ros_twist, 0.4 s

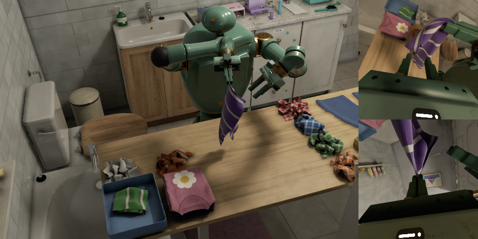R 525 -111 419, 93 -24 -28, 26 97 0, 3. L 575 -22 374, -11 -73 -67, -99 0 17, 36. Base. Camera 1736 -584 1243, -77 16 -62, 26 96 -7

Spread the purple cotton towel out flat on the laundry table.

right_twist: {linear: {x: 0.000, y: 0.000, z: 0.000}, angular: {x: 0.00, y: 0.00, z: 0.00}}
right_gripper: {position: 0.003}
left_twist: {linear: {x: 0.010, y: -0.038, z: -0.032}, angular: {x: 0.00, y: 0.00, z: 0.00}}
left_gripper: {position: 0.036}
cmd_vel: {linear: {x: 0.000, y: 0.000}, angular: {z: 0.000}}
